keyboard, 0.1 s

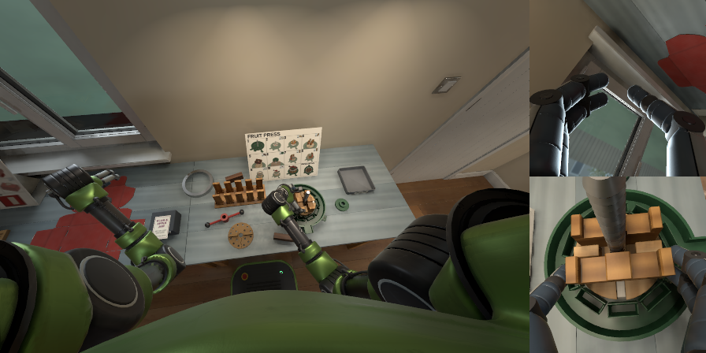R 169 813 352, 63 77 8, 12 0 -99, 98, tips 0 -56 145, 12 58 147, -12 59 147. L -608 603 345, -15 72 68, -72 39 -57, 20, tips 0 19 146, 12 -18 147, -12 -17 146. Base. Head -6 59. Camera 950, 0 86 51, 100 0 0

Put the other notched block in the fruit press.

R> f2 x15
